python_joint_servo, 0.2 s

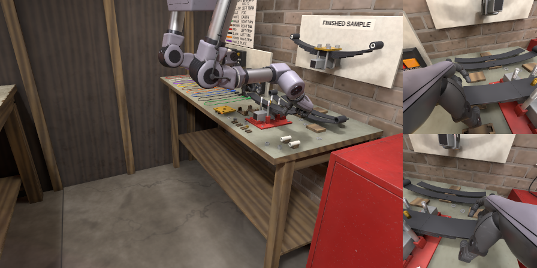R joints -23 -7 112 20 -50 4, 361 -154 952, 7 49 -87, 99 -12 1, 36, tips 15 11 116, 24 80 114, 5 43 73, -11 40 66, -27 38 59. L joints -23 -8 112 19 -49 5, 363 153 951, 8 -49 -87, -99 -14 -1, 37, tips 15 -10 116, 24 -81 114, 5 -44 73, -11 -40 65, -27 -37 59. Torso joints 758. Base. Camera -439 -984 1353, 37 83 -41, 91 -41 -1
right.servo_j([-0.394, -0.119, 1.962, 0.355, -0.874, 0.075])
right.gripper.move(0.036)
right.move_thumb(0.015, 0.011, 0.116)
right.move_index(0.024, 0.080, 0.114)
right.move_middle(0.005, 0.043, 0.073)
right.move_ring(-0.011, 0.040, 0.066)
right.move_little(-0.027, 0.038, 0.059)
left.servo_j([-0.396, -0.133, 1.958, 0.335, -0.859, 0.090])
left.gripper.move(0.037)
left.move_thumb(0.015, -0.010, 0.116)
left.move_index(0.024, -0.081, 0.114)
left.move_middle(0.005, -0.044, 0.073)
left.move_ring(-0.011, -0.040, 0.065)
left.move_little(-0.027, -0.037, 0.059)
torso.move(0.758)
base.move(0.000, 0.000, 0.000)

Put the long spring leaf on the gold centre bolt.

right.servo_j([-0.395, -0.121, 1.972, 0.352, -0.883, 0.078])
right.gripper.move(0.035)
right.move_thumb(0.015, 0.012, 0.113)
right.move_index(0.024, 0.081, 0.114)
right.move_middle(0.005, 0.043, 0.074)
left.servo_j([-0.394, -0.134, 1.966, 0.331, -0.868, 0.093])
left.gripper.move(0.035)
left.move_thumb(0.015, -0.011, 0.113)
left.move_middle(0.005, -0.044, 0.074)
left.move_ring(-0.012, -0.040, 0.066)
